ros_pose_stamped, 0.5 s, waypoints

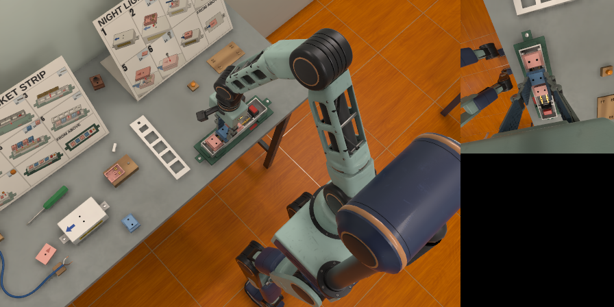R 432 6 71, 0 -1 -100, 100 -1 0, 33. Base. Camera 26 489 1467, 23 -29 -93, -69 -72 6
pose: {position: {x: 0.4325, y: 0.0057, z: 0.0714}, orientation: {x: 0.709, y: 0.705, z: -0.002, w: 0.002}}
gripper: {position: 0.0327}
base: {forward: 0.0000, left: 0.0000, turn_left: 0.000}

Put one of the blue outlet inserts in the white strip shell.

pose: {position: {x: 0.4325, y: 0.0058, z: 0.0656}, orientation: {x: 0.710, y: 0.705, z: -0.002, w: 0.002}}
gripper: {position: 0.0231}
base: {forward: 0.0001, left: 0.0000, turn_left: 0.000}
